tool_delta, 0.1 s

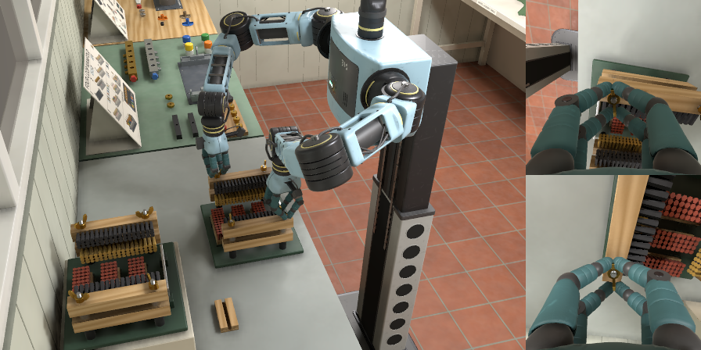R -144 965 1343, 0 100 1, 41 1 -91, 0, tips 19 -7 130, 19 7 130, -19 8 130, -19 -6 130. L 44 966 1162, 0 100 0, -93 0 -38, 0, tips 19 5 130, 19 -8 131, -19 -4 130, -19 9 130. Base. Camera 1115, -1 59 81, 100 1 0

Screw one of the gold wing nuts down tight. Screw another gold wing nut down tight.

R501503500500500545500t500522487i500470478m500469479r500529480 L499502499499500546500t500479488i500532478m500528480r500470480 B500500500
